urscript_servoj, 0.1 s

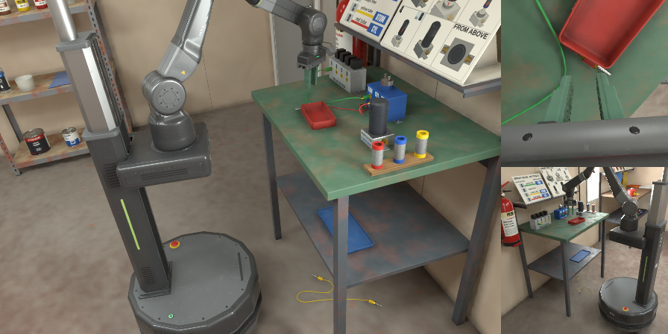R joints -21 43 78 5 60 -111, 572 145 969, -5 6 -100, -77 -63 0, 25. Torso joints 495. Base. Camera 249 -1279 1570, 4 84 -54, 99 -12 -11
servoj([-0.3666, 0.7446, 1.3682, 0.0864, 1.0539, -1.9358])
rq_move(196)
set_torso([0.495])
set_base([0.000, 0.000, 0.0000])

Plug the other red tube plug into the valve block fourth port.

servoj([-0.3859, 0.7344, 1.4047, 0.0639, 1.0298, -2.0669])
rq_move(208)
